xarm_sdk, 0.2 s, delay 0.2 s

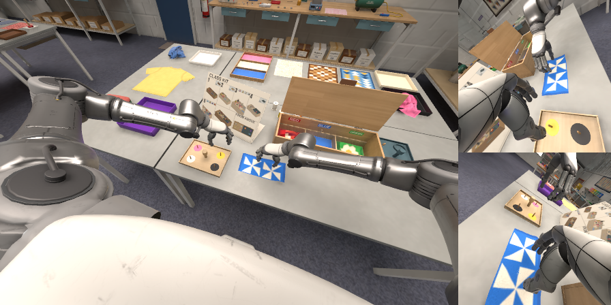R 584 -12 65, 0 0 -100, 22 98 0, 65, tips 12 11 134, 25 91 136, 7 91 135, -12 92 132. L 558 233 149, 0 0 -100, -57 82 0, 65, tips 12 -10 134, 25 -92 135, 6 -91 135, -11 -93 132. Base. Head 20 54. Camera 125 26 744, 54 20 -82, 34 -94 0
right.set_servo_cartesian([584.1, -12.3, 65.3, -179.9, 0.0, 167.4])
right.set_gripper_position(531)
right.move_thumb(12.0, 10.5, 134.1)
right.move_index(24.9, 91.4, 135.6)
right.move_middle(6.5, 91.5, 135.4)
right.move_ring(-11.8, 92.1, 131.7)
left.set_servo_cartesian([558.3, 232.6, 149.5, 179.8, 0.1, -145.5])
left.set_gripper_position(535)
left.move_thumb(11.9, -10.1, 134.2)
left.move_index(24.7, -91.7, 135.4)
left.move_middle(6.5, -91.4, 135.2)
left.move_ring(-11.3, -92.5, 131.7)
base.move(0.0, 0.0, 0.0)
head.move(20.1, 54.5)

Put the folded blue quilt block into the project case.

right.set_servo_cartesian([580.4, -0.8, 40.1, -180.5, 0.1, 179.0])
right.set_gripper_position(533)
right.move_thumb(12.4, 10.3, 134.2)
right.move_index(24.8, 91.6, 135.6)
right.move_middle(6.5, 91.7, 135.4)
right.move_ring(-11.8, 92.3, 131.8)
left.set_servo_cartesian([530.2, 249.5, 159.6, 180.1, -0.2, -160.4])
left.set_gripper_position(537)
left.move_thumb(12.3, -9.8, 134.2)
left.move_index(24.7, -91.8, 135.4)
left.move_middle(6.4, -91.2, 135.2)
left.move_ring(-11.3, -92.7, 131.7)
